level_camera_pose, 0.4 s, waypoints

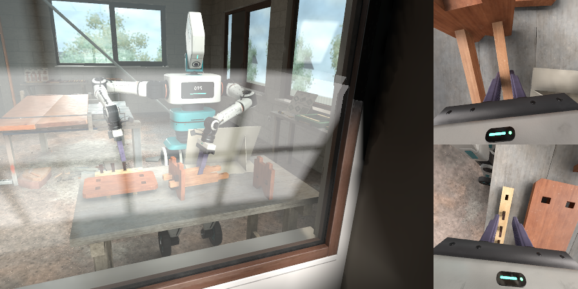R -498 563 1504, 13 99 5, 38 0 -93, 38. L -79 597 1404, -23 96 -12, -46 0 89, 24. Base. Camera 668, 1 30 95, 100 -2 0
R375641626513599505538500407038 L480649601477596488454500589024 B500500500

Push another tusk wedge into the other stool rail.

R375641627513599505537500407038 L480649601476596488455500589000
